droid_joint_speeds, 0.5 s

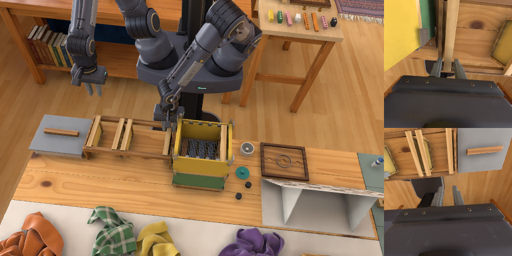R joints 10 8 -10 119 -24 49 -4, 330 -339 244, 0 0 -100, 0 -100 0, 23. L joints -36 59 1 104 -30 34 64, 357 -57 103, 0 0 -100, -1 -100 0, 29. Torso joints 568. Camera 1058 42 1122, -57 -1 -82, -9 99 6

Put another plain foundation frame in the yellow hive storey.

[0.00, 0.00, 0.00, 0.00, 0.00, 0.00, 0.00, 0.79, -0.01, 0.00, 0.00, 0.00, 0.00, 0.00, 0.00, 0.90, 0.000]
